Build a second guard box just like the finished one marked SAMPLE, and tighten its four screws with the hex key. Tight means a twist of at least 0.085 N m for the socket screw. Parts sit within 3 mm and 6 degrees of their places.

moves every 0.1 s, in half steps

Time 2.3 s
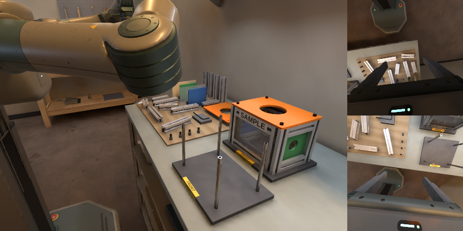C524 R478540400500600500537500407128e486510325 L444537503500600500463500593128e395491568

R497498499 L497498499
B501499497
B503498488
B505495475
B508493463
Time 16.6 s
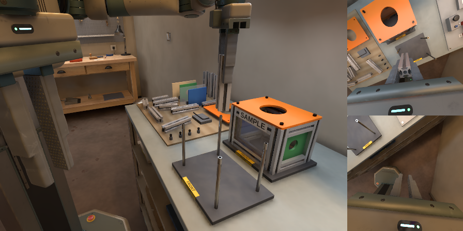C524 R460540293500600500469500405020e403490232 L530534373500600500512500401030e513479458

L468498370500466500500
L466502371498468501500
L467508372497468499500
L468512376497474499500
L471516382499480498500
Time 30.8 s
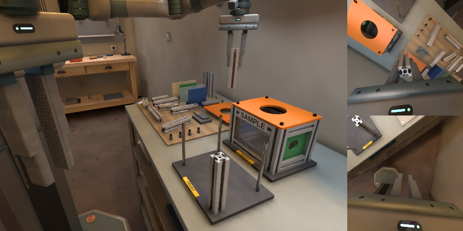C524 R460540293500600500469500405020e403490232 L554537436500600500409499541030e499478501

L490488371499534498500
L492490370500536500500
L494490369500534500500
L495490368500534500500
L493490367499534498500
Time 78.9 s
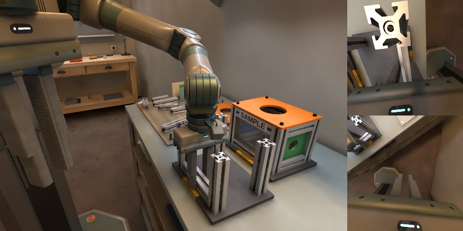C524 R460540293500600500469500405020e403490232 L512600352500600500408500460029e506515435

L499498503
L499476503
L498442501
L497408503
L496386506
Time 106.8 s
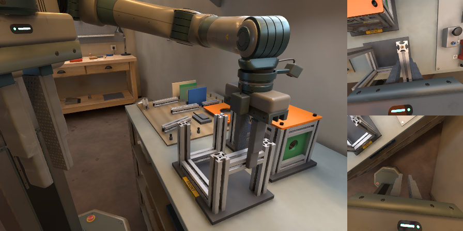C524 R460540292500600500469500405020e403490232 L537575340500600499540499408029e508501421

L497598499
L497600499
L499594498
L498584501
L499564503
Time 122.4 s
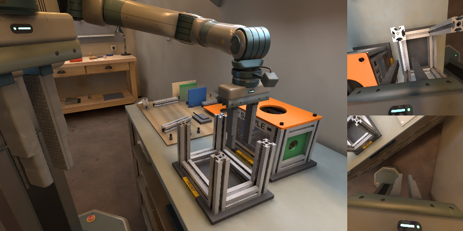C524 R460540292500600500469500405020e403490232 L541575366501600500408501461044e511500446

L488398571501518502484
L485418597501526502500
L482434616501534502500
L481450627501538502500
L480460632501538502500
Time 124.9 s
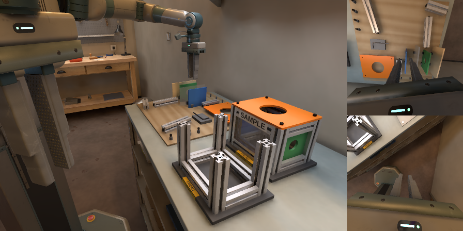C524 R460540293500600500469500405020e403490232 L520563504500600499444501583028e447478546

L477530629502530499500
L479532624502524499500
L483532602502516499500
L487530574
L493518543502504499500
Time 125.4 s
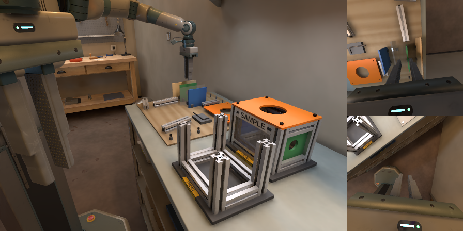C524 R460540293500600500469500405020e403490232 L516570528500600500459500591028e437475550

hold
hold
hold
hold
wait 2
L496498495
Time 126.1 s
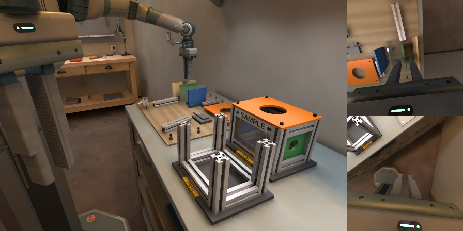C524 R460540293500600500469500405020e403490232 L515571532500600500460500592028e437475550

L497498493
hold
hold
hold
L499520498
L501542497
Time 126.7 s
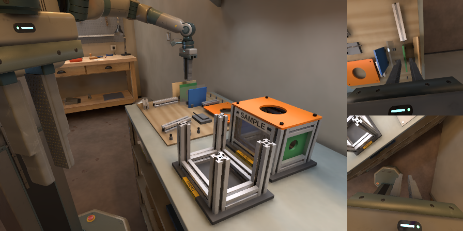C524 R460540293500600500469500405020e403490232 L515572531500600500460500592028e437475550

L499560498
L499562498500500500500
L497552499
L499534498
hold
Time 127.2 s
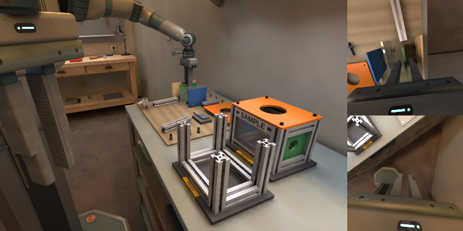C524 R460540293500600500469500405020e403490232 L516584531499600500460500592028e442478548

hold
L497498499
L497498499500500500472
hold
hold
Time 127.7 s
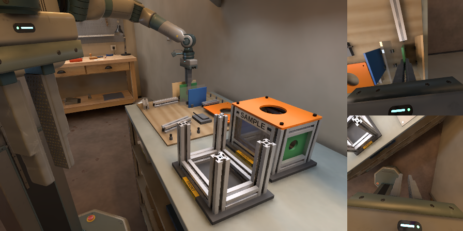C524 R460540293500600500469500405020e403490232 L516586531500600500460500592005e442478548

hold
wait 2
L498470496
L498440496
L498402495
L498380490
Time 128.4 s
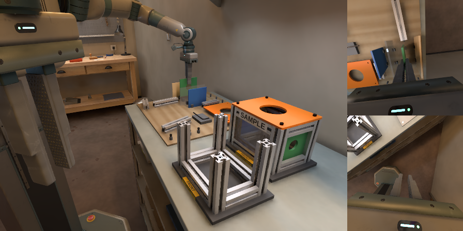C524 R460540293500600500469500405020e403490232 L516577530500600500460500592005e440476549

L498374472e479490507
L501382449e495498504
L506398421e515504495
L510412397e537506490
L512428381
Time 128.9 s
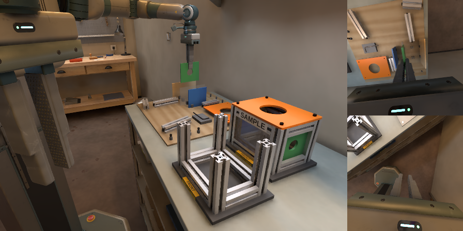C524 R460540293500600500469500405020e403490232 L517551515500600500460500592005e438475549

L510438372
L509448369
L508456367
L507466365
L509472364
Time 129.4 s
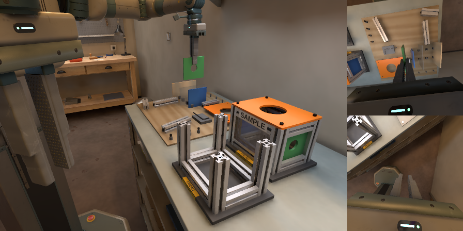C524 R460540293500600500469500405020e403490232 L520541486500600501460499592005e454478543

L511476363e598506445
L512478365
L512482367
L512486367
L513488363
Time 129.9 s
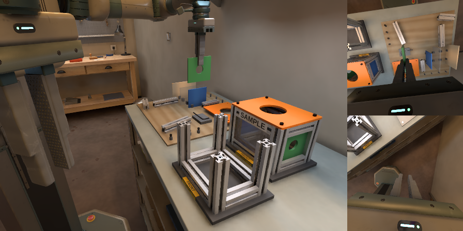C524 R460540293500600500469500405020e403490232 L524538457499600501460499592005e475479529

L513490358
L511492359e594500396
L512494361e585500396
L513492363
L512492361
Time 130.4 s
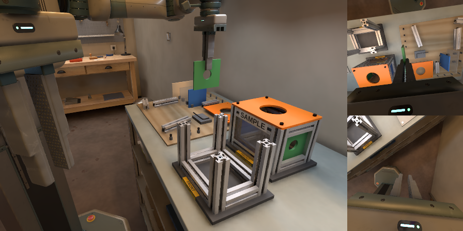C524 R460540293500600500469500405020e403490232 L527537425499600501460499592005e496480507

L512494361
L509496360
L508500362
L507504365
L509506369
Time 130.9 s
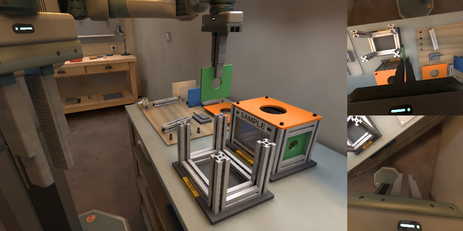C524 R460540293500600500469500405020e403490232 L530537397499600501460499592005e509481479

L511506368
L512508365
L513508363
L512508361
L512510361
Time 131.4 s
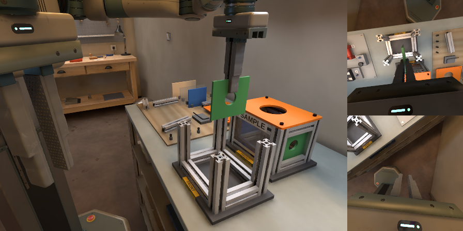C524 R460540293500600500469500405020e403490232 L533539364499600501460499592005e514481449

L512512365
L511516374
L510520397
L507522422
L504516456
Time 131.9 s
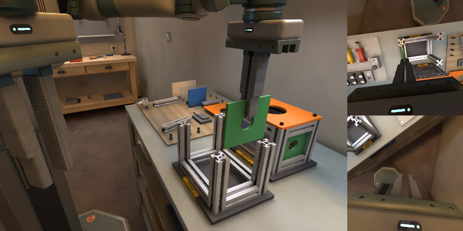C524 R460540292500600500469500405020e403490232 L535544339499600501460499592005e511482422

L502508484
hold
hold
hold
hold
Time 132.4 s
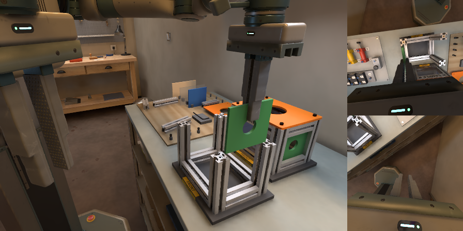C524 R460540293500600500469500405020e403490232 L536544338500600500460500592005e510483419

hold
hold
L498498505
hold
hold
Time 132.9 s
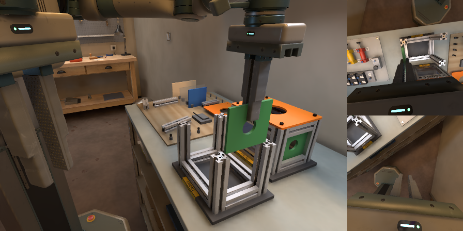C524 R460540293500600500469500405020e403490232 L536545338500600500460500592005e510483420

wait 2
L498500505
L497504508
L497508508
L496508506
L497508503
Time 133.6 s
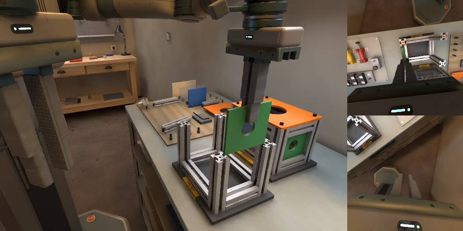C524 R460540292500600500469500405020e403490232 L535546339500600500460500592005e510484420

L497508503
L497508503
L498508505
hold
hold
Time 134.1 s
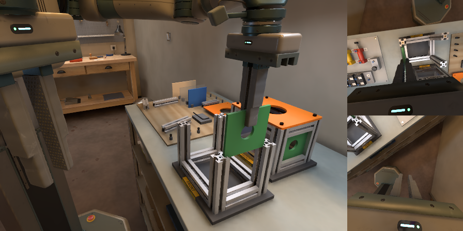C524 R460540292500600500469500405020e403490232 L535548339500600500460500592005e510485421

L497498503
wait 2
L499524503
L499552503
L499582503
L496596502
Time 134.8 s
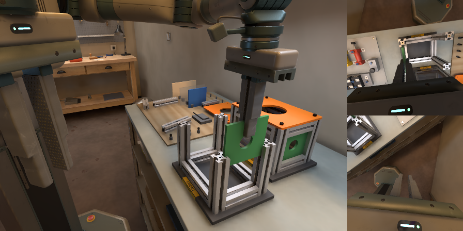C524 R460540292500600500469500405020e403490232 L535554339499600500460499592005e510489420

L494604505
L494598505
L496574506
L498552505
L500532504
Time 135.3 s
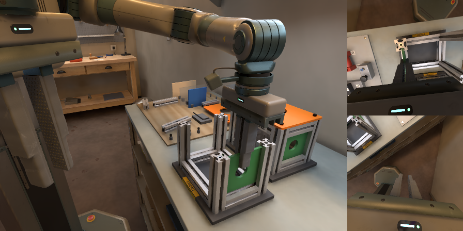C524 R460540292500600500469500405020e403490232 L535576339500600500460500592005e508500420

L500524504
L499512503
hold
hold
hold
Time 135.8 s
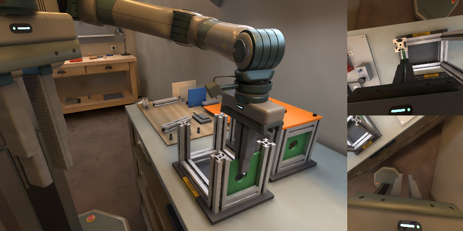C524 R460540293500600500469500405020e403490232 L535578339500600500460500592005e507501419

L497502503500500500515
L499498503
L499474503
L499442503
L499408503
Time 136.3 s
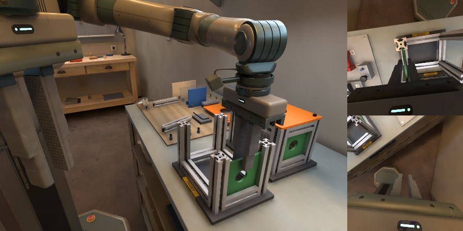C524 R460540292500600500469500405020e403490232 L535573339500600500460500592020e508499420

L498392510
L496406544
L493434582500500500508
L493462615
L493476630
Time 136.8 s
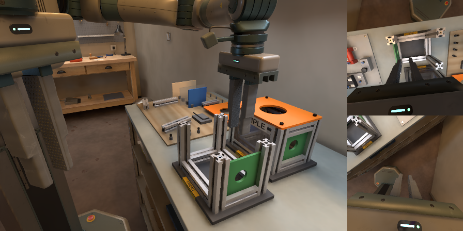C524 R460540292500600500469500405020e403490232 L535557353501600500460501592028e512490433

L494486637
L494494637
L493500635
L495504634
L493508635
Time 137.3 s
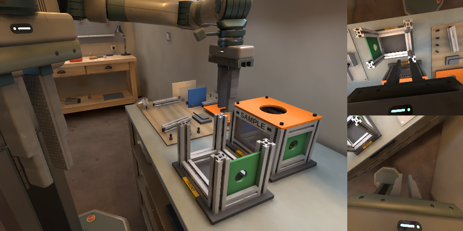C524 R460540292500600500469500405020e403490232 L534556379501600499460501592028e512490463

L490510634
L488510633
L489510630
L489510632
L490508634
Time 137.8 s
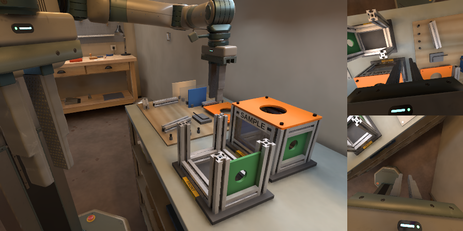C524 R460540293500600500469500405020e403490232 L532559412500600499460501592028e504490490

L490508634
L490508634
L491508631
L491508631e436482591
L491510631
